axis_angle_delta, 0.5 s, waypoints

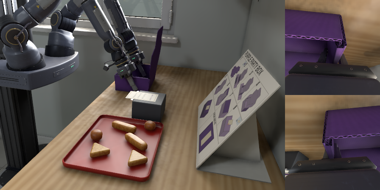R 551 -29 25, 50 1 -87, -5 100 -1, 9. L 541 207 27, 50 1 -87, -4 100 -1, 33. Base. Camera 817 -1092 437, -19 90 -38, 97 23 5

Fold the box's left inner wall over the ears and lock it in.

right position: 0.0 -0.3 -0.4; rotation: -0.88 -0.44 -0.18 0.8; gripper: 0.7
left position: 0.0 0.2 0.0; rotation: 0.85 0.08 0.52 0.6; gripper: 2.6
base: 0.0 0.0 0.0
